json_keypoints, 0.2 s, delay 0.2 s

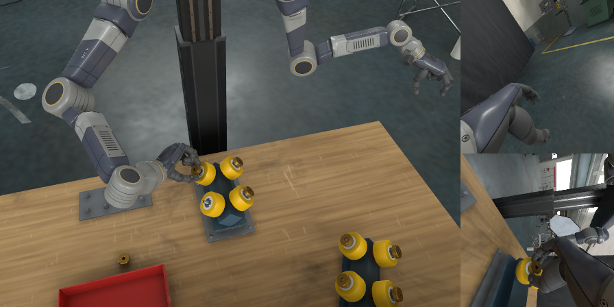R 425 -132 125, 0 71 -71, -97 18 18, 26, tips 15 26 125, 24 66 126, 7 68 125, -10 40 66, -22 40 59. L 266 698 81, 19 16 -97, -49 -84 -23, 62, tips 15 -8 124, 24 -85 125, 6 -85 125, -10 -40 67, -21 -39 59. Base. Camera 1009 -188 870, -63 16 -76, 26 97 0
{"right": {"points": [424.5, -216.6, 209.8, 446.7, -135.9, 120.8, 402.3, -127.7, 129.0], "thumb": [14.7, 26.1, 124.5], "index": [24.1, 65.6, 126.1], "middle": [6.6, 68.3, 125.3], "ring": [-9.8, 40.1, 65.7], "little": [-21.8, 39.5, 59.5]}, "left": {"points": [243.5, 678.7, 196.8, 245.7, 663.8, 71.0, 285.9, 732.2, 90.0], "thumb": [14.9, -8.3, 124.2], "index": [23.7, -84.7, 125.1], "middle": [6.2, -85.0, 124.8], "ring": [-9.6, -39.8, 66.5], "little": [-21.0, -39.4, 59.3]}, "base": [0.0, 0.0, 0.000]}

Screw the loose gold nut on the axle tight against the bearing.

{"right": {"points": [424.8, -216.4, 209.7, 438.6, -134.2, 122.2, 411.2, -129.0, 127.3], "thumb": [15.8, 36.0, 122.5], "index": [23.2, 61.3, 124.3], "middle": [6.6, 64.2, 124.3], "ring": [-9.8, 40.1, 62.7], "little": [-20.8, 39.5, 56.5]}, "left": {"points": [243.7, 678.7, 196.9, 245.8, 663.6, 71.0, 286.2, 732.3, 90.1], "thumb": [14.9, -8.8, 124.2], "index": [23.7, -84.1, 125.1], "middle": [6.1, -85.2, 124.8], "ring": [-9.7, -40.3, 66.1], "little": [-20.9, -39.3, 59.3]}}
